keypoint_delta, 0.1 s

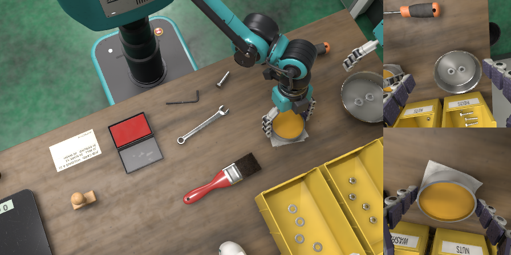R 248 920 271, 13 95 -28, 91 0 41, 101. L 429 794 404, 0 100 -1, 92 1 40, 116. Camera 944, -1 96 28, 100 1 0

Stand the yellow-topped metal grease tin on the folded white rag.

R500500500487500493513500505 L500500500
